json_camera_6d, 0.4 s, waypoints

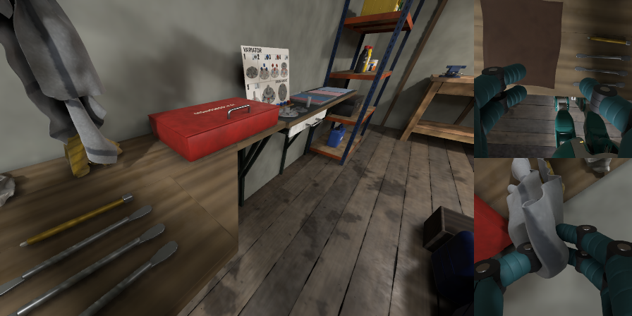R -303 -238 196, -34 64 69, -92 -6 -39, 0, tips 0 -6 141, 12 10 145, -12 9 144. L -362 -109 -69, -15 75 64, 69 -38 61, 50, tips 0 34 145, 12 -33 147, -12 -33 147. Base. Head -46 32. Camera 1064, 0 -85 -53
{"right": {"position": [-0.303, -0.238, 0.196], "rotation": [0.213, 0.764, -0.609, -0.917, -0.059, -0.394], "gripper": 0.000, "thumb": [0.000, -0.006, 0.141], "index": [0.012, 0.010, 0.145], "middle": [-0.012, 0.009, 0.144]}, "left": {"position": [-0.362, -0.109, -0.069], "rotation": [-0.704, -0.536, 0.466, 0.694, -0.380, 0.612], "gripper": 0.050, "thumb": [0.000, 0.034, 0.145], "index": [0.012, -0.033, 0.147], "middle": [-0.012, -0.033, 0.147]}, "base": [0.000, 0.000, 0.000], "head": [-0.800, 0.557]}

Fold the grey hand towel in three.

{"right": {"position": [-0.299, -0.266, 0.174], "rotation": [0.278, 0.793, -0.543, -0.881, -0.015, -0.472], "gripper": 0.000, "thumb": [0.000, 0.014, 0.128], "index": [0.012, -0.010, 0.135], "middle": [-0.012, -0.009, 0.135]}, "left": {"position": [-0.362, -0.108, -0.067], "rotation": [-0.704, -0.535, 0.466, 0.694, -0.380, 0.612], "gripper": 0.049, "thumb": [0.000, 0.034, 0.145], "index": [0.012, -0.033, 0.147], "middle": [-0.012, -0.033, 0.147]}, "base": [0.000, 0.000, 0.000], "head": [-0.799, 0.557]}
